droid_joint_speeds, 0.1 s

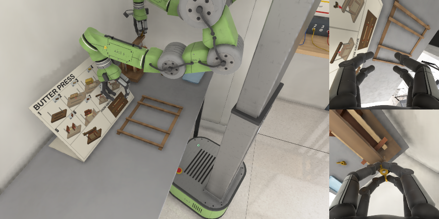R joints -6 42 6 55 132 131 163, 648 -142 169, 0 0 -100, 90 -44 0, 0, tips 18 -12 145, 18 1 145, -18 13 145, -18 -1 145. L joints 20 -31 88 43 66 -157 83, 376 308 160, -27 -7 -96, -78 -57 26, 46, tips 18 30 146, 18 -31 147, -18 -31 146, -18 31 146. Torso joints 803. Base. Camera -200 742 819, 41 -54 -74, -79 -61 0

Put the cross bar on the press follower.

[0.00, 0.01, 0.00, -0.01, 0.00, -0.01, 0.00, 1.00, 0.000, -0.076, 0.031, 0.000, 0.116, 0.071, 0.000, 0.116, 0.056, 0.000, -0.116, 0.071, 0.00, 0.01, 0.00, 0.00, 0.00, 0.00, 0.00, 0.64, 0.000, 0.000, 0.000, 0.000, 0.000, 0.000, 0.000, 0.000, 0.000, 0.000, 0.000, 0.000, 0.000, 0.000, 0.000, 0.00]
